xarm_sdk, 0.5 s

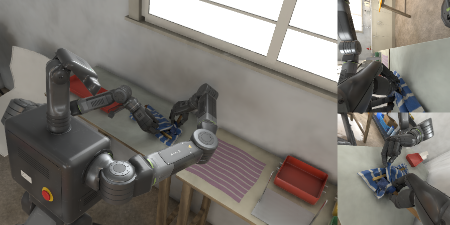R 603 -91 817, 9 4 -100, -42 91 0, 3, tips 22 46 122, 29 67 128, 7 60 127, -10 43 56, -22 42 51. L 496 -36 817, 56 -38 -74, 56 83 0, 0, tips 14 -40 125, 24 -49 125, 6 -51 128, -10 -43 56, -22 -41 51. Base. Camera -319 -608 1757, 65 41 -64, 58 -81 7
right.set_servo_cartesian([603.0, -90.6, 816.8, 179.8, 5.6, -155.0])
right.set_gripper_position(23)
right.move_thumb(22.1, 45.7, 121.9)
right.move_index(29.5, 66.9, 127.9)
right.move_middle(6.6, 59.7, 126.8)
right.move_ring(-9.8, 42.8, 56.0)
right.move_little(-22.1, 42.2, 50.8)
left.set_servo_cartesian([495.8, -35.5, 817.1, -179.8, 42.3, 146.2])
left.set_gripper_position(0)
left.move_thumb(13.8, -39.6, 125.1)
left.move_index(24.4, -48.5, 125.2)
left.move_middle(6.5, -51.3, 128.1)
left.move_ring(-9.8, -42.6, 56.3)
left.move_little(-21.7, -41.4, 51.1)
base.move(0.0, 0.0, 0.0)

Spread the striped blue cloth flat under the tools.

right.set_servo_cartesian([608.1, -97.2, 818.8, 180.0, 5.8, -159.9])
right.set_gripper_position(0)
right.move_thumb(20.2, 76.3, 102.2)
right.move_index(19.0, 35.2, 115.5)
right.move_middle(4.5, 36.4, 113.9)
right.move_ring(-9.9, 43.1, 55.9)
right.move_little(-21.8, 42.3, 50.8)
left.set_servo_cartesian([498.4, -32.4, 816.5, -180.1, 41.6, 142.8])
left.move_thumb(21.0, -83.0, 99.0)
left.move_index(16.5, -28.1, 114.5)
left.move_middle(3.1, -26.9, 111.3)
left.move_ring(-10.0, -42.4, 56.2)
left.move_little(-21.1, -40.7, 51.6)
base.move(0.0, -0.1, 0.0)
